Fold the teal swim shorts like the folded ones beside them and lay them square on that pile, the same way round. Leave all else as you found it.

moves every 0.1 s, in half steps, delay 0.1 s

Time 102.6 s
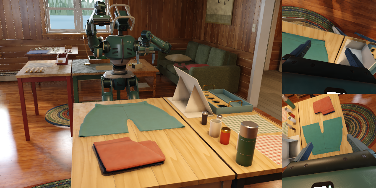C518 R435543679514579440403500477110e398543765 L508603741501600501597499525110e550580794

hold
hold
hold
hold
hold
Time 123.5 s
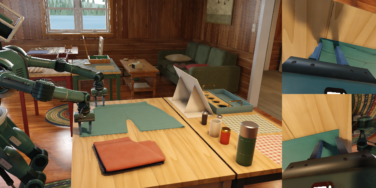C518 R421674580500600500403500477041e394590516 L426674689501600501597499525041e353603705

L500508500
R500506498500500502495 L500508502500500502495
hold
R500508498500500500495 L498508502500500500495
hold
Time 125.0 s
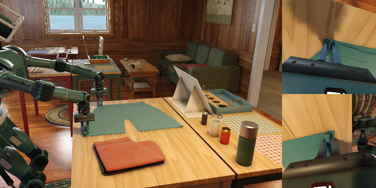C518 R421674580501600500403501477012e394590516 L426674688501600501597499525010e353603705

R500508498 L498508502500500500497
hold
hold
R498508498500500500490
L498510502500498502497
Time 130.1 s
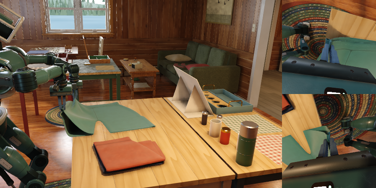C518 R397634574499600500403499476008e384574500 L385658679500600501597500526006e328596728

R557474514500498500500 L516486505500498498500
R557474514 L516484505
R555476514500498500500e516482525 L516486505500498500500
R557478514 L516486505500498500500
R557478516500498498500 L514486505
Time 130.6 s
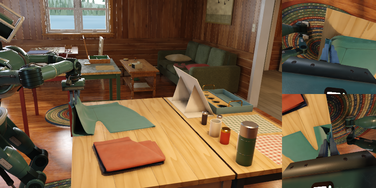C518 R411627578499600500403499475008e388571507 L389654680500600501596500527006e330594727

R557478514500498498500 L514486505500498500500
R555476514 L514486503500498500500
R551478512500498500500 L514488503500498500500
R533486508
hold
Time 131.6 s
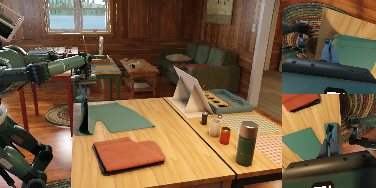C518 R424622582499600500404499473008e392569514 L393651681500600500596499529006e332593726

B532502500
R506502502500500500500 L504502502 B546503501
B556503501
B559503501
B557502500
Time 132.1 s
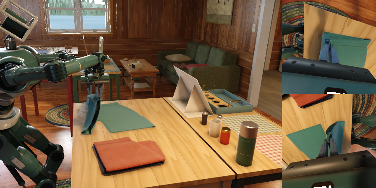C518 R447622590499600500404499473008e415569522 L415651689500600500596500529006e354593734

B549502500
B537502500
B521502501
hold
hold
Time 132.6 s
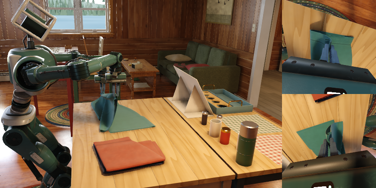C518 R463622596499600500404499472008e431569527 L431651695500600500596500529006e370593740

hold
hold
hold
hold
hold
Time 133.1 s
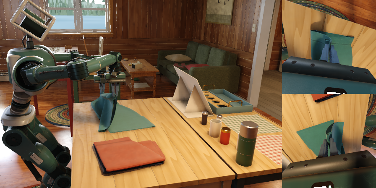C518 R462622595499600500404499473008e430569527 L430651695500600500596500529006e369593740

hold
hold
hold
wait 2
R523508508 L508504501498500504500
R545516515 L514510503497498510500
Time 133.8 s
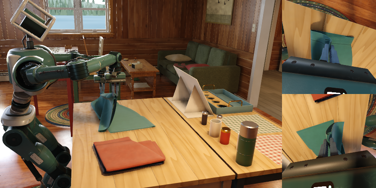C518 R463622595499600500404499472008e431570528 L430651695500600500596500529006e370593739

R555524518500498500500 L518516505497498512500
R553526516 L517516507497498512500
R549528517500498498500 L516514505497498510500
R547530517 L514514503497500510500
R547536517 L514516503497500510500
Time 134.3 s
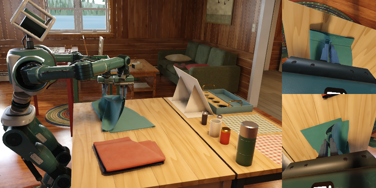C518 R476628600499600500404499471008e436573538 L435654696490599497595511530006e375595735

R545538515 L514518505497498512500
R541540513500498500500 L514516505497498510500
R539542513 L512516503499498510500
R539544513500498498500 L510516503499498510500
R537544511 L510516503497500510500
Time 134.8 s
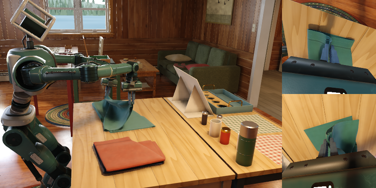C518 R487639604499600500405499470008e439579548 L438659697480598494593521531006e381598731

R533544508 L510516503497500510500
R529544508500498498500 L508518503497498510500
R526544506 L508516501499498510500
R523544506 L508514503499498508500
R520542505 L508514501499500508500
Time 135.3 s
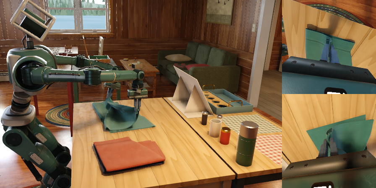C518 R495650606499600499405499469008e440586557 L441663697471595491590530531005e386600725

R518542505500498500500 L506516502497500508500
R517540507 L506516502497500508500
R515542507 L506516502499498508500
R512540505 L506514502498498506500
R512538503 L504514502498500506500
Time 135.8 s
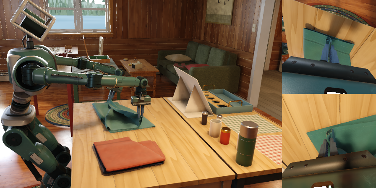C518 R499662608499600499405499468008e440593565 L442667698464593489587537531005e389602720

R508536503 L504512502498500506500
R506532504 L504512502498500506500
R504520502500498498500
L500502500
R500500500
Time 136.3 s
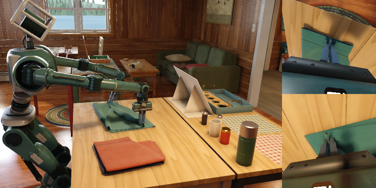C518 R501669608500600499405500468008e439596570 L443670698461591487586541531005e392604717

hold
hold
R504500500502500498507 L504500502502500498514
R508500501502500496514 L506500502502500494517
R510500503502500496500 L508498503503500492500
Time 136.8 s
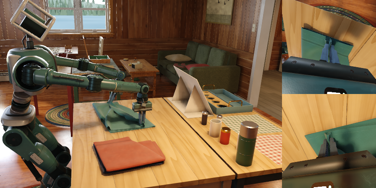C518 R501669608501600500405501468018e439596569 L444670698462592488586540531015e391603717

R508500503502500496508 L508498503503498490511
R510500503504500494500 L510498503503498490500
R510500503504500494508 L510498503501500492507
R510500503502500494500 L510498503501500492500
R508500503502500496508 L510498503503500492508
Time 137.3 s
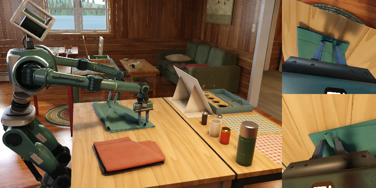C518 R504669609506600502406506468038e439597569 L446670699469595490589532532038e390603720

R508498503502500496500 L508498501503500490500
R508498501502500496500 L506498502503500492500
R506500500502500496500 L504498502
hold
hold
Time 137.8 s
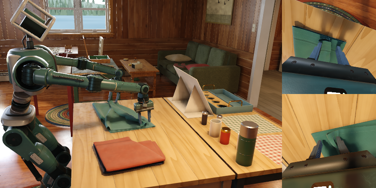C518 R506669609509600504406510468046e439596568 L448669700475597492591526533046e389602721

L500500500500500498500
hold
L500502500500500500500
hold
hold
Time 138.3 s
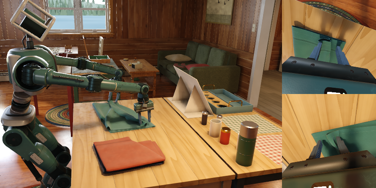C518 R506669609509599504406510468046e439596568 L448669700476597492591525533046e389602721

R510502503500502496500 L508502503502500498500
R521506507501502490500 L519504507502502494500e508492493
R525506508503500488500 L525502508501502492500
R525502508503500488500 L525498508503500492500
R525500508503500490500 L525498508504500494500
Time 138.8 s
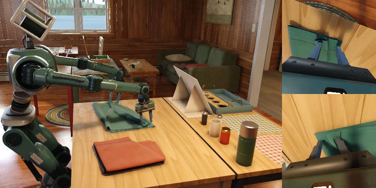C518 R510670610516599505406516469046e439597570 L452669701479598493592522533046e390601720

R525502508503500490500 L525498508502500494500
R525502508505500488500 L525500508501500492500
R523500508503500488500 L523500508503500492500
R525498508503500490500 L525500508503500492500
R525500510503500490500 L525500508502500494500
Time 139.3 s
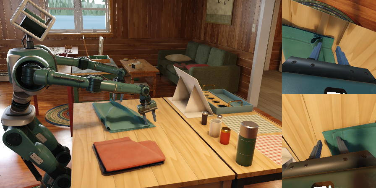C518 R516670613525596508409526469046e438599574 L458669703486599496593515533046e392601717

R525500508503500488500 L525500508502500494500
R523496508503500488500 L524496506503500492500
R525488508503500490500 L526486506503500492500
R525480508503500490500 L525478510502500494500
R523474510505500490500 L523474510502500494500
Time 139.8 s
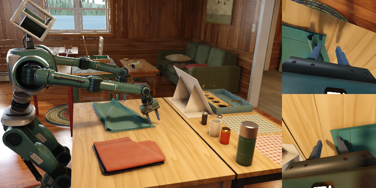C518 R522668615534593511411536470046e437599579 L464667705492600498594508534046e395599714

R523468508505500488500 L521472507501500492500
R521464507503500490500 L520466505503500492500
R514460503502500494500 L516462505504500494500
R508458503 L508458501502500494500
R502462500 L500458502502500494500
